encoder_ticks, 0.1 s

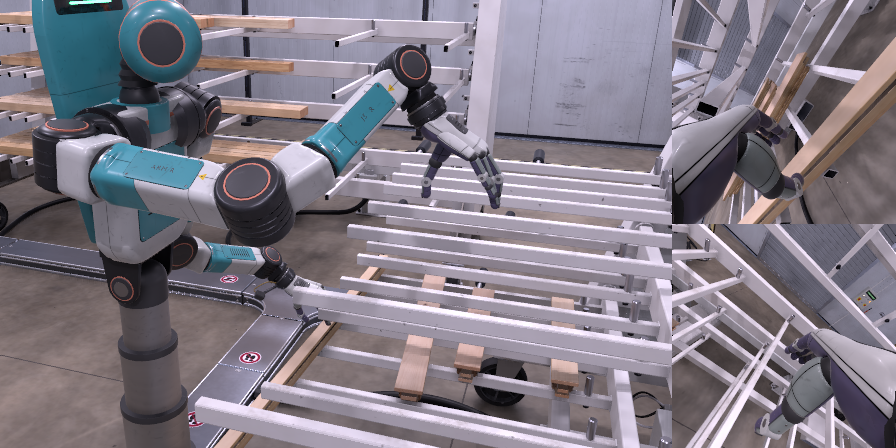R joints 85 11 -56 80 43 -100 52, 624 14 666, 0 0 -100, 100 0 0, 93, tips 15 -10 122, 21 103 119, 4 105 123, -13 105 119, -28 101 98. L joints -18 1 58 78 71 -47 -105, 195 514 91, 20 29 -94, -98 13 -17, 57, tips 15 -13 122, 21 -85 123, 4 -85 123, -12 -87 120, -28 -88 105. Torso joints 479. Camera 745 -1036 1008, -28 89 -36, 95 31 1
3012,2171,1412,2962,2536,907,2634,93,15,-10,122,21,103,119,4,105,123,-13,105,119,-28,101,98,1848,2058,2705,2936,2860,1511,853,57,15,-13,122,21,-85,123,4,-85,123,-12,-87,120,-28,-88,105,479

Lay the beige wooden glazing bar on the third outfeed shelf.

3012,2170,1412,2962,2536,907,2634,93,15,-10,122,21,103,119,4,105,123,-13,105,119,-28,101,98,1848,2058,2705,2937,2860,1511,854,61,15,-10,121,21,-86,123,4,-86,123,-12,-87,120,-27,-88,105,479
